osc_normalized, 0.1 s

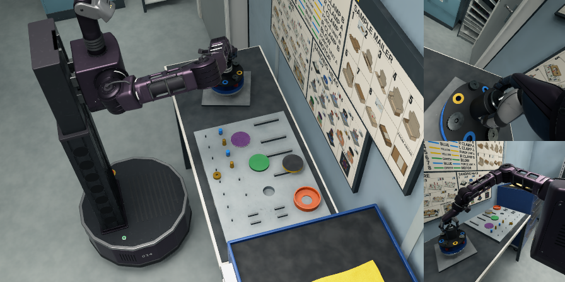R 515 80 154, 0 1 -100, 53 85 0, 48, tips 12 9 105, 20 69 106, 5 70 106, -9 34 55, -18 33 50. Base. Camera 129 -1400 1577, 12 61 -78, 96 -28 -7

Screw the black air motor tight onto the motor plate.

[-0.002, -0.001, -0.003, -0.006, 0.003, -0.184, 0.25, 0.002, 0.034, -0.009, -0.003, -0.013, -0.003, 0.000, -0.017, -0.003, 0.000, 0.000, 0.000, 0.000, 0.000, 0.000, 0.000, 0.000, 0.000]
